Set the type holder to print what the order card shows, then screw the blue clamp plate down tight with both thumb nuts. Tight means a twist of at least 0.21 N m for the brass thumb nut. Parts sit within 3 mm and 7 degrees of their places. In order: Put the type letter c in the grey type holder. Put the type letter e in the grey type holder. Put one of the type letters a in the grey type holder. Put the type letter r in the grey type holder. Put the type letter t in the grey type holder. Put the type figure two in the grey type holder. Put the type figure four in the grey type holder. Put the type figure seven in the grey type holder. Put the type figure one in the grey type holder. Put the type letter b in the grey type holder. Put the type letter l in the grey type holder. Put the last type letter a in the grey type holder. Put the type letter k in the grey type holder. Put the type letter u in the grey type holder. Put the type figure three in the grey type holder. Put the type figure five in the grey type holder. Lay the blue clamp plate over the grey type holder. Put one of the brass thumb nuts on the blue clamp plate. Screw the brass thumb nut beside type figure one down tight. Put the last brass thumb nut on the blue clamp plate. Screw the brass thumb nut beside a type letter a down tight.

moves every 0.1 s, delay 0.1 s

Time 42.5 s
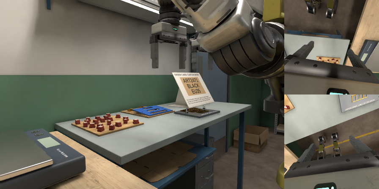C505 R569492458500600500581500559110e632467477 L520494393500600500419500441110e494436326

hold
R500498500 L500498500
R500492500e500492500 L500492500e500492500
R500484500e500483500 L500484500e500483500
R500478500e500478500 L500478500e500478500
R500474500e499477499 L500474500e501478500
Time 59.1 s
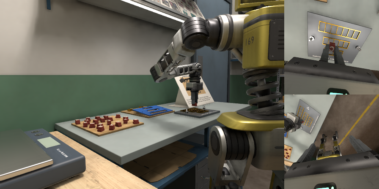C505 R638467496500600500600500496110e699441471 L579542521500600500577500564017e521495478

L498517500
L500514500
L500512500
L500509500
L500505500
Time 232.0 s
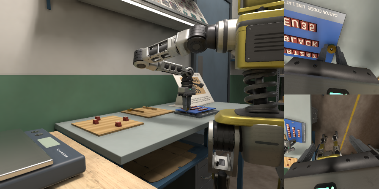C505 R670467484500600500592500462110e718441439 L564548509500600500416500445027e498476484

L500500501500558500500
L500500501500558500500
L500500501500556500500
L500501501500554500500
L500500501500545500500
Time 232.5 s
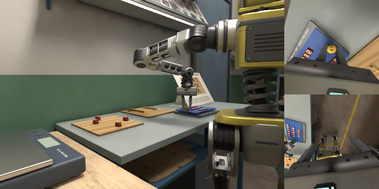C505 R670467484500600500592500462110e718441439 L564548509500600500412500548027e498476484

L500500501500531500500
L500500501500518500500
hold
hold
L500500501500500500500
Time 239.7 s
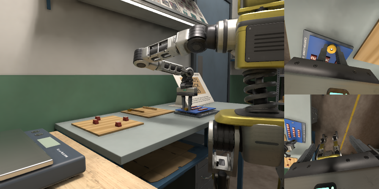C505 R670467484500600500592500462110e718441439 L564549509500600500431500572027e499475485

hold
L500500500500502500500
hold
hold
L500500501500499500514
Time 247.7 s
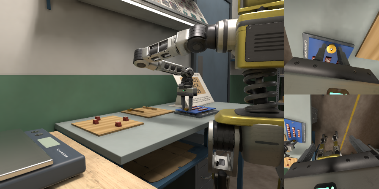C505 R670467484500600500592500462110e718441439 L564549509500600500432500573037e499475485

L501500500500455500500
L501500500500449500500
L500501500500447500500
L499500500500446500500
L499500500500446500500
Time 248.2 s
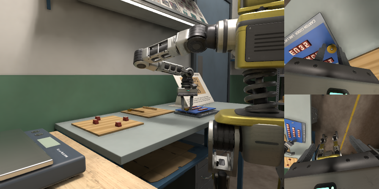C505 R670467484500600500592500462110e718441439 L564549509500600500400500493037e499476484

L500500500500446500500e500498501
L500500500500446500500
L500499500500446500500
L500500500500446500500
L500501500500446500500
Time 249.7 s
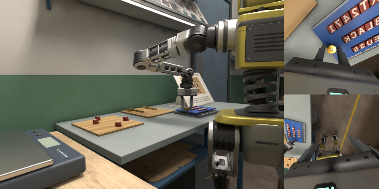C505 R670467484500600500592500462110e718441439 L564549509500600500600500498037e498478483

L500500499499453500500
L500500500500464500500
L500500501500477500475
L500500500500489500500
hold
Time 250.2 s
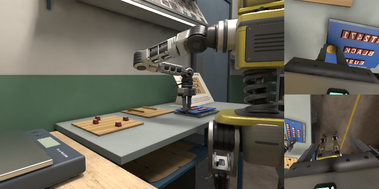C505 R670467484500600500592500462110e718441439 L564549509500600500580500561027e498479483

L501500500500500500500
L501500500500502500500
L500500500500509500500
L500500500500520500500
L500500500500534500500
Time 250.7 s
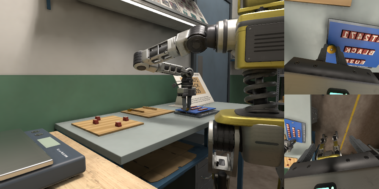C505 R670467484500600500592500462110e718441439 L564549509500600500584500553027e498479483

L501500500500546500500
L500500500500553500500
L500500500500555500500
L500500500500556500500
L500500500500556500500
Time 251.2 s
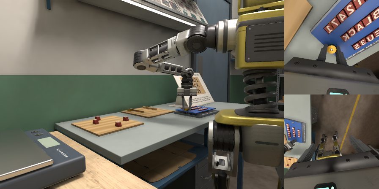C505 R670467484500600500592500462110e718441439 L564549509500600500594500466027e498478483

L500500500500556500500
L500500500500556500500
L500500500500556500500
L500500500500556500500
L500500500500555499500e501495502
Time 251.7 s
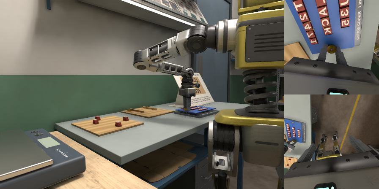C505 R670467484500600500592500462110e718441439 L564549509500600500516500401027e499478484

L500500500500555499500
L500500501500556500500
L500500501500556500500
L500500501500553500500
L500500501500549500500
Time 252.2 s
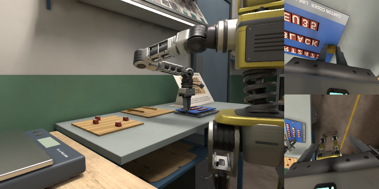C505 R670467484500600500592500462110e718441439 L564549509500600500423500436027e499476484

L500500501500537500500
L500500501500524500500
L500500501500513500500
hold
hold
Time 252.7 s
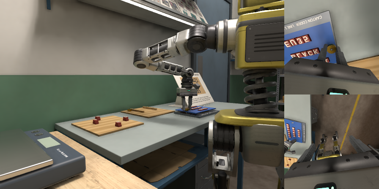C505 R670467484500600500592500462110e718441439 L564549509500600499402500479027e499476485

L500500501501521500500
L500500501501537499500
L500500500500528500500
L500500499500511500500
L500500500500503500500
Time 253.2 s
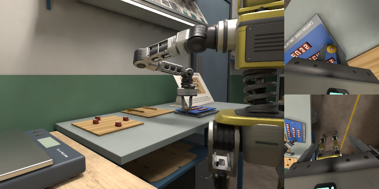C505 R670467484500600500592500462110e718441439 L564549509500600500401500514029e498476485

hold
L500500500500501500515
L500500500500501500511
hold
hold
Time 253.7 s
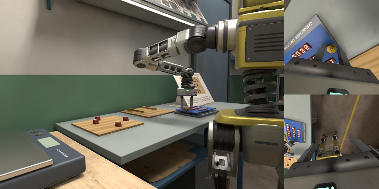C505 R670467484500600500592500462110e718441439 L564549509500600500401500516040e498476484

L500498500
L500490500
L498481500500498500500
L490483503500491500500
L479490507500482500500
L463494513499469500500
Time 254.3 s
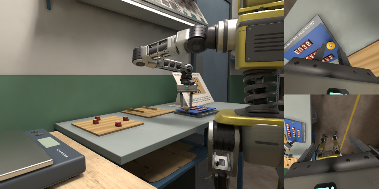C505 R670467484500600500592500462110e718441439 L562543510500600500401500510040e497473483

L449496516499458500500
L442497519500452500500
L440497520500450500500
L440499520500450500500
L440501519500450501500
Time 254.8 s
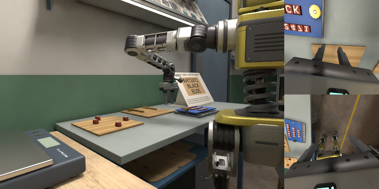C505 R670467484500600500592500462110e718441439 L535541519501600500422500437040e489460470

L440503519500450501500
L440504520500450501500
L440505520500450500500
L440507519500450500500
L443509518500452501500
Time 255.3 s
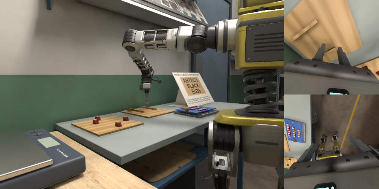C505 R670467484500600500592500462110e718441439 L502542530501600500507499400040e487457467

L448509517500456501500
L461509513500467501500
L475508508500480501500
L489504504500491501500
L497501501
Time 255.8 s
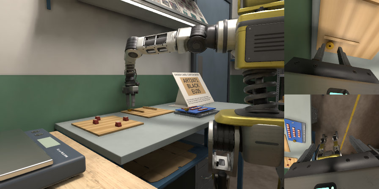C505 R670467484500600500592500462110e718441439 L478547538501600499570499429040e490464473

hold
hold
L500507499
L500513499501500500500
L501515499
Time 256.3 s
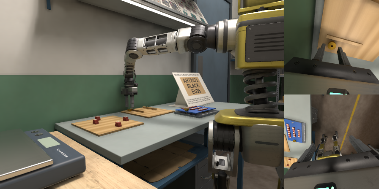C505 R670467484500600500592500462110e718441439 L477549538500600500572500430040e490465474

L501514499
L500509500
L500504501500500500472
hold
hold
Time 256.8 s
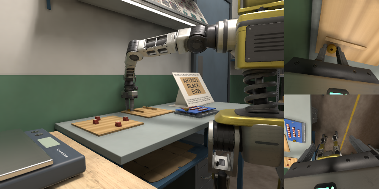C505 R670467484500600500592500462110e718441439 L477554538500600500572500431028e491467475

L500500500
L500498500
L500490500
L502481500500499500500
L510477500500494500500
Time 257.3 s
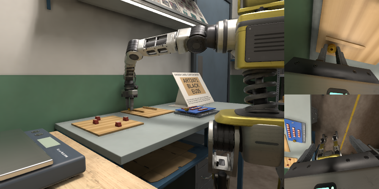C505 R670467484500600500592500462110e718441439 L477551538500600500572500431027e491466475

L523478500500488500500
L541481501500478500500
L555485502500470500500
L563490502499466500500
L565494501499464499500
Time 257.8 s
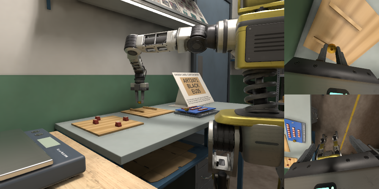C505 R670467484500600500592500462110e718441439 L498541538499600501592501462027e489461471

L566496501500464499500
L565497502500464500500
L565498502500464500500
L566499502500464500500
L566500502500464499500
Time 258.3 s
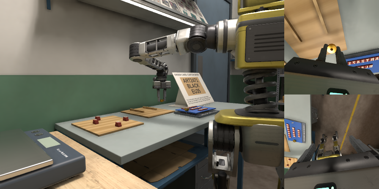C505 R670467484500600500592500462110e718441439 L533539539500600500596500528027e493468479

L565501502500464499500e527522529
L565502501500464500500e531519530
L565502501500464500500e537522530
L565503502500464500500e542523528
L565505502500464499500
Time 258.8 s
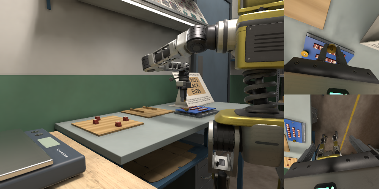C505 R670467484500600500592500462110e718441439 L569540539500600500558500582027e510481495

L562506501501465499500
L557507501500468500500
L543506501500476500500
L527505501501485500500
L512503500500493500500
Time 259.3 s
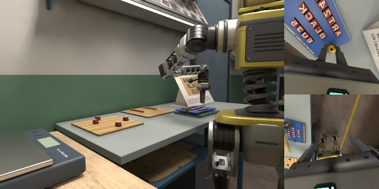C505 R670467484500600500592500462110e718441439 L599543540500600500506500600027e534491505

L503501500500498499500
hold
L499500500500500500500
hold
L500502499
L500503499
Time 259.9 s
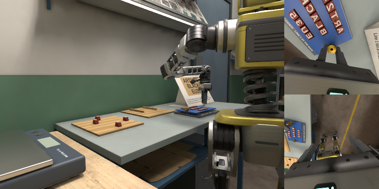C505 R670467484500600500592500462110e718441439 L600544540500600500502500600027e537492505

L500505500
L500505500
L500505500
L500505500
L500505500
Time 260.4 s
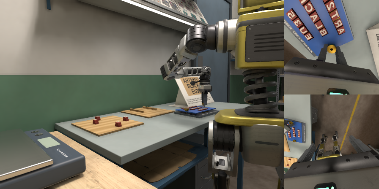C505 R670467484500600500592500462110e718441439 L600546540500600500502500600027e537492505

L500504500
hold
L500501500
hold
hold
L500500500500509500500
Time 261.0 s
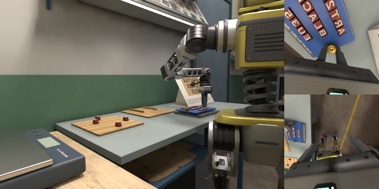C505 R670467484500600500592500462110e718441439 L600548540500600500502500600027e537493505

L500500500500521500500
L500500500500536501500
L500500500500549501500
L500500500500556500500
L500500500500558500500
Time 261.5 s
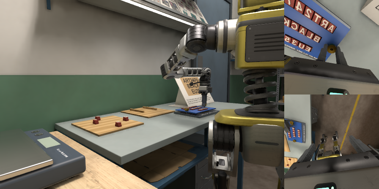C505 R670467484500600500592500462110e718441439 L600548540500600500560500580027e537491506

L500500500500558500500
L500500500500558500500
L500500500500559501500
L500500500500559500500
L500500500500559500500
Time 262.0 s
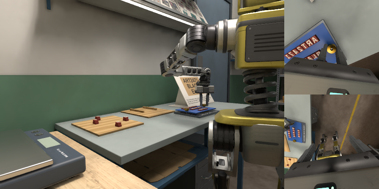C505 R670467484500600500592500462110e718441439 L600548539500600500598500482027e536488507

L500500500500559501500
L500500500500559500500
L501500500500559500500
L501500500500559501500
L501500500500559500500
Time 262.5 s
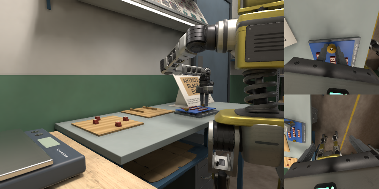C505 R670467484500600500592500462110e718441439 L600548540500600500528500404027e536484508

L501500500500559500500
L501500500500558500500
L501500500500558500500
L501500500500559500500
L501500500500559500500
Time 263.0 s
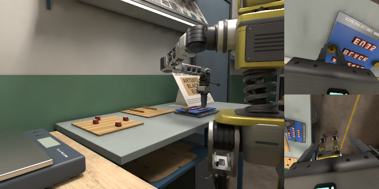C505 R670467484500600500592500462110e718441439 L600548540500600500427500432027e536482509

L501500500500559500500
L501500499500559500500
L500500499500558500500
L500500499500556501500
L500500499500552501500
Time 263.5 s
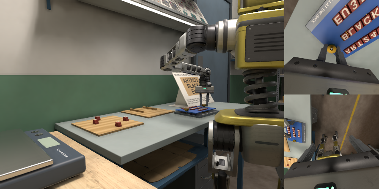C505 R670467484500600500592500462110e718441439 L600548540500600500406500535027e536480510

L500500499500539500500
L500500500500525500500
L500500500500512501500
hold
hold
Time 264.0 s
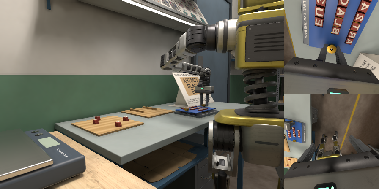C505 R670467484500600500592500462110e718441439 L600548540500600500436500577027e536479510

L500500500500500500500
L500500500500500500515
L500500500500500500510
hold
hold
L500500500500499500500
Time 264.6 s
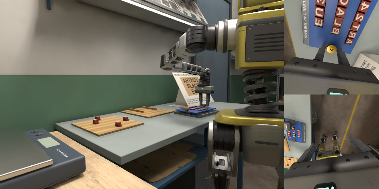C505 R670467484500600500592500462110e718441439 L600548540500600500436500577037e536479510

L500500500500491500500
L500500500500480500500
L500500500500465500500
L500501500500452500500e500500500
L500501500500445500500
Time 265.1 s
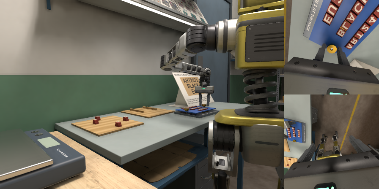C505 R670467484500600500592500462110e718441439 L600548540500600500411500546037e536479510

L500500500500443500500
L499500499500442500500
L500499500500442500500
L500499500500442500500
L500500500500442500500
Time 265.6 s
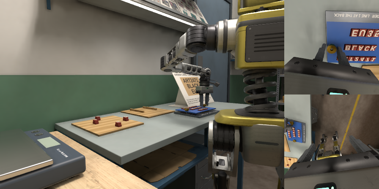C505 R670467484500600500592500462110e718441439 L600548540500600500418500443037e536481509

L500500500500442500500
L500500500501442500500
L500500500501442500500
L500500500500442499500
L500500500500442499500
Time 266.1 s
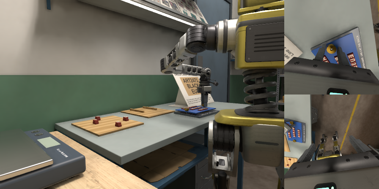C505 R670467484500600500592500462110e718441439 L600548540500600500513500401037e536483508

L500500500500442500500
L501500500500443500500
L500500500500442500500
L500500500500442500500
L500500500500442500500
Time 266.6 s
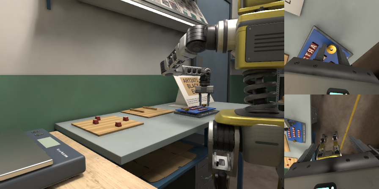C505 R670467484500600500592500462110e718441439 L600548540500600500594500466037e536487507

L500500500500442500500e500503499
L500500500500442500500
L500500500500443500500
L500500500500443500500
L500500500500445500500
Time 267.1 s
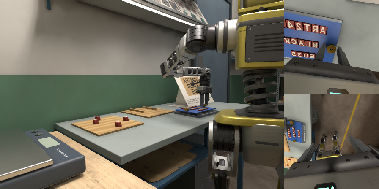C505 R670467484500600500592500462110e718441439 L600548540500600500574500568037e536490506

L500500500500449500500
L500500500500462500500
L500500500500476500475
L500500500500488500500
L500500500
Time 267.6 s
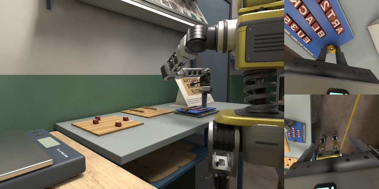C505 R670467484500600500592500462110e718441439 L600548540500600500511500599027e537493505

hold
L500500500500502500500
L500500500500509500500
L500500500500520500500
L500500500500536500500
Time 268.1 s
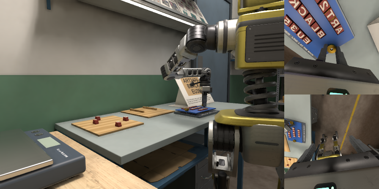C505 R670467484500600500592500462110e718441439 L600548540500600500519500598027e537493505

L500500500500548500500
L500500500500554500500
L500500500500557500500
L500500501500558500500
L500500501500558500500
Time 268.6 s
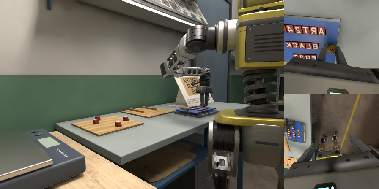C505 R670467484500600500592500462110e718441439 L600548540500600500591500541027e536489506

L500500501500558500500
L501500501500558500500
L501500501500558500500
L501500501500558500500
L501500501500558500500
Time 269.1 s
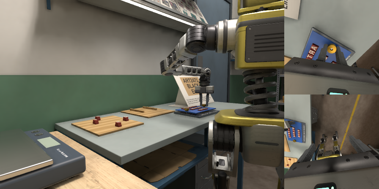C505 R670467484500600500592500462110e718441439 L600548540500600500578500438027e536486508

L501500501500558500500
L501500501500558500500
L501500500500558500500
L501500500500558500500
L501500500500558500500
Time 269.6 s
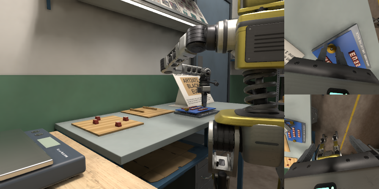C505 R670467484500600500592500462110e718441439 L600548540500600500481500402027e536483509

L501500500500558500500
L501500500500558500500
L501500500500558500500
L501500500500558500500
L501500500500558500500
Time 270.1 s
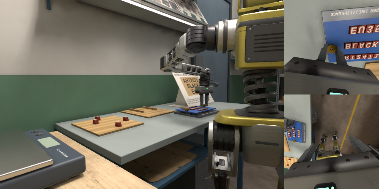C505 R670467484500600500592500462110e718441439 L600548540500600500404500472027e536481509

L501500500500558500500
L501500500500555500500
L500500500500550500500
L500500500500538500500
L500500500500525501500
